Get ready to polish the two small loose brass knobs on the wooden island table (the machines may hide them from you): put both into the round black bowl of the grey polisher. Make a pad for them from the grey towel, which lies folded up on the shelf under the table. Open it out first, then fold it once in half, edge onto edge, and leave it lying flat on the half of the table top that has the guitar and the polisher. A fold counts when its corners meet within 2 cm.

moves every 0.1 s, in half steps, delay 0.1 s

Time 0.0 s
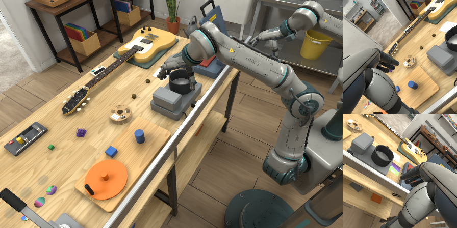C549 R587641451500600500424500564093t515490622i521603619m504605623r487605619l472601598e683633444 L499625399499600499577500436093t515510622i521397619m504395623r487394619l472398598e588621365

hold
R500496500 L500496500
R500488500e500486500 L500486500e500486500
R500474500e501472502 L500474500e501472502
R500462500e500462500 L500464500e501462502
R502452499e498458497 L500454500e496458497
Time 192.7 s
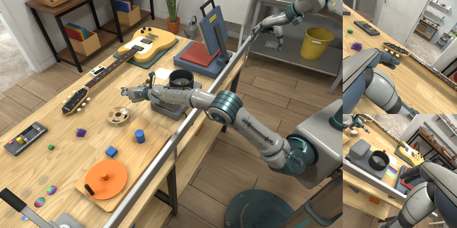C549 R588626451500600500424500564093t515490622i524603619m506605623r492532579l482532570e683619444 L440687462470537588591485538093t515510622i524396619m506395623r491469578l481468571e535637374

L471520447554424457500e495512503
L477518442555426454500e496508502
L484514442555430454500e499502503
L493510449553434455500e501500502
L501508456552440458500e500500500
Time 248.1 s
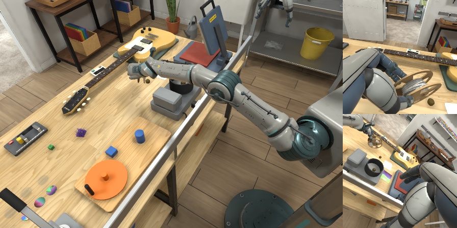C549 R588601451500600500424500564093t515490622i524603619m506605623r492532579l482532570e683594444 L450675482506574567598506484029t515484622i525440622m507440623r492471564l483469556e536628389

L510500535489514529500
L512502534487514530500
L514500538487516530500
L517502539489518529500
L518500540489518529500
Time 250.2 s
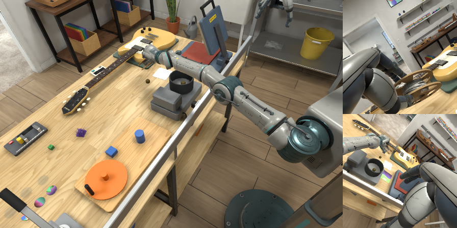C549 R588601451500600500424500564093t515490622i524603619m506605623r492532579l482532570e683594444 L462674508468580551559559445029t516484622i525440622m507439623r492471564l483469556e544643402

L491478509511500508500
L495486507510500506500
L497492504
hold
hold
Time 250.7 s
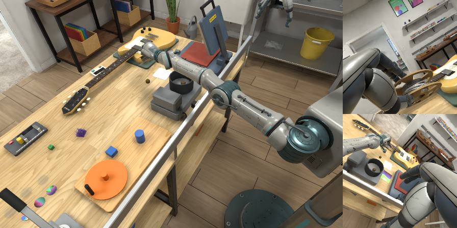C549 R587601451500600500424500564093t515490622i524603619m506605623r492532579l482532570e683594444 L461670510464574558556566450029t516484622i525440622m507439623r492471564l483469556e543649402

hold
L500500500
hold
R500508500e500508500 L500508500e503502501
R500524500e500522500 L500522500e503518501
R500538500e500536500 L501538502e501536502
R498548501e502544504 L501550502e501546502
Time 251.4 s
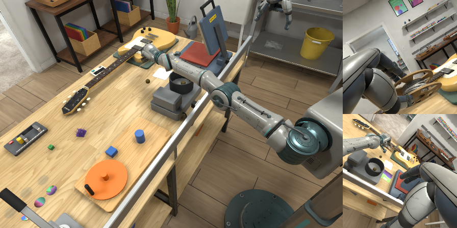C549 R588605451500600500424500564093t515490622i524603619m506605623r492532579l482532570e683596444 L461673510464574557556566450029t516484622i525440622m507439623r492471564l483469556e543651402

R499550503e503544505 L498550501e501546502
R500546500e503542501 L500544500e500542500
R502542499e500542500 L500540500e500540500
R501538497e500540500 L500538500e501540502
R500540500e500540500 L500538500e500540500
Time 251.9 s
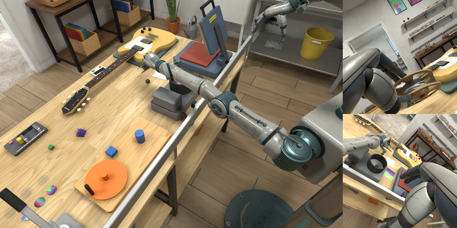C549 R588619451500600500424500564093t515490622i524603619m506605623r492532579l482532570e684610445 L461687510464574558556566450029t516484622i525440622m507439623r492471564l483469556e543665402

R500540500e499540498 L500538500e501538502
R500536500e498540496 L500536500e501538502
R500524500e494534494 L500524500e501532502
L500506500
hold
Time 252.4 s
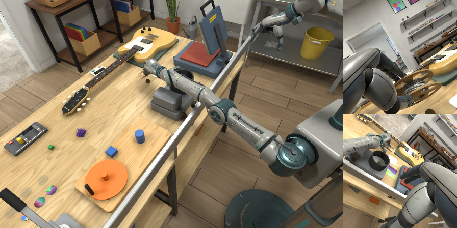C549 R587626451500600500423500564093t515490622i524603619m506605623r492532579l482532570e683619444 L461695510464574557556566450029t516484622i525440622m507439623r492471564l483469556e543673402

hold
hold
R500502500
R500504500 L500504500
R500512500e500512500 L500512500e501510502
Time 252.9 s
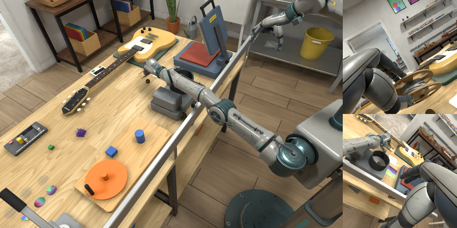C549 R587626451500600500424500564093t515490622i524603619m506605623r492532579l482532570e683619444 L461695510464574557556566450029t516484622i525440622m507439623r492471564l483469556e543674402

R500526500e500526500 L500526500e501528502
R500534500e499536498 L500536500e501536502
R500532500e499534498 L498532501e500532500
R500516500e500518500 L500516500e500518500
hold
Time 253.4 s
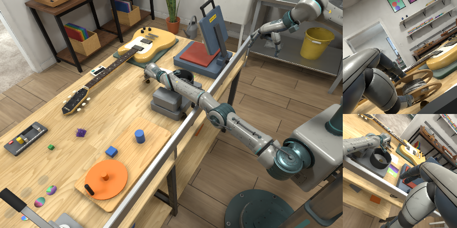C549 R587633451500600500424500564093t515490622i524603619m506605623r492532579l482532570e683626444 L461702510464574557556566450029t516484622i525440622m507439623r492471564l483469556e543680402

hold
hold
hold
L502498499494502501500
L506494494487504501500
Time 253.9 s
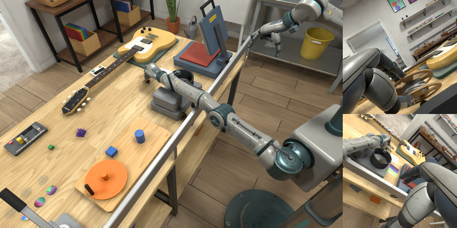C549 R587633451500600500424500564093t515490622i524603619m506605623r492532579l482532570e683626444 L461702510464574557556566450029t516484622i525440622m507439623r492471564l483469556e543680402

L509492491481506503500
L511494491476508506500
L512496493474508510500
L511498496475508512500
L511500496475510513500
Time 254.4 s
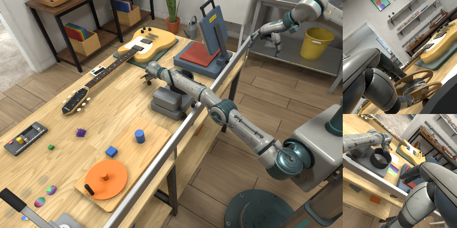C549 R587633451500600500424500564093t515490622i524603619m506605623r492532579l482532570e683626444 L463701508463582544548558434029t516484622i525440622m507440623r492471564l483469556e544674402

L509498495476510515500
L509496495476510515500
L508496493478510514500
L506498494486506508500
L504500498
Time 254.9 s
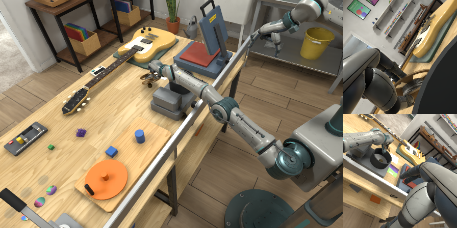C549 R587633451500600500424500564093t515490622i524603619m506605623r492532579l482532570e683626444 L465700506454584530535548419029t516484622i525440622m507440623r492471564l483469556e545671402

hold
hold
L501498497495504503500
L502498492489508504500
L503496489483514507500
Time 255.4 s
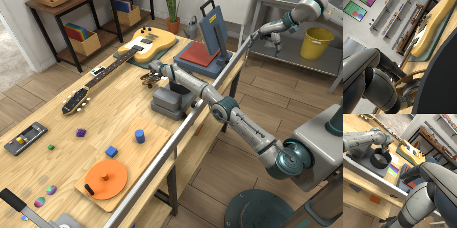C549 R587633451500600500424500564093t515490622i524603619m506605623r492532579l482532570e683626444 L466700506454584528532545417029t516484622i525440622m507440623r492471564l483469556e546671402

L504498486479518512500
L504500486477520513500
L504500486479522512500
L497500479483524507500
L493500470488528500500
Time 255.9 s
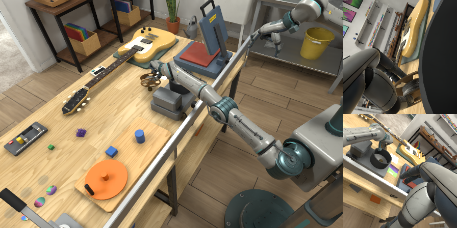C549 R588633451500600500424500564093t515490622i524603619m506605623r492532579l482532570e683626444 L466700502449584520512530405029t516484622i525440622m507440623r492471564l483469556e544669401

L491500464494532497500
L490500462498532496500
L489498460499530498500
L486498458500528500500
L484498454502522499500
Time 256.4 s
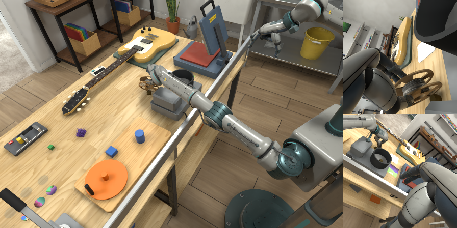C549 R587633451500600500424500564093t515490622i524603619m506605623r492532579l482532570e683626444 L463700492457585530485526405029t516484622i525440622m507440623r492471564l483469556e536667393

L484500454501516497500
L484498454500512496500
L483500457497508495500
L482500460497504495500
L481500458497502495500t502464487i495517494
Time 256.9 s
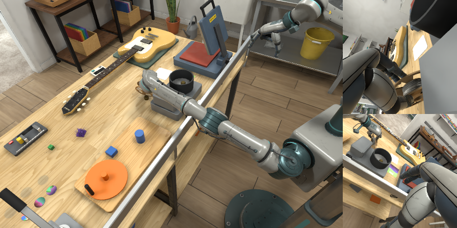C549 R587633451500600500424500564093t515490622i524603619m506605623r492532579l482532570e683626444 L459699480463586535474526407029t516484622i525440622m507440623r492471564l483469556e530666384

L483498457498502496500
L484498459500502496500
L490498474500502496500i499517494
hold
hold
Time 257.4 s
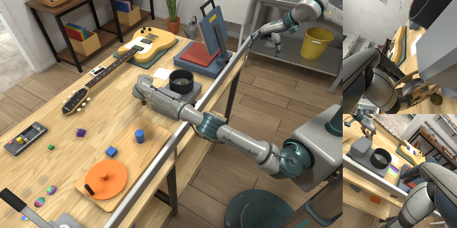C549 R587633451500600500424500564093t515490622i524603619m506605623r492532579l482532570e683626444 L455699471467588535473527407029t516483622i523439622m506439624r492471564l483469556e527665378

L501500502498500501500
L500500500
hold
hold
hold
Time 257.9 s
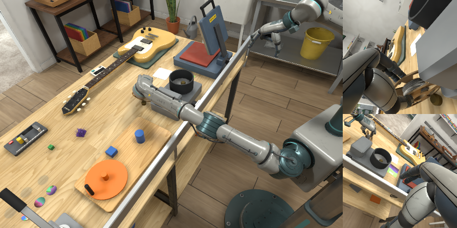C549 R587633451500600500424500564093t515490622i524603619m506605623r492532579l482532570e683626444 L455699471467588534473526407029t516484622i524439622m507439624r492471564l483469556e527666379

L494500494
L488498486501498502500
L480498477501496502500
L475498471500494500500
L475500466499494498500
L476500465500494496500
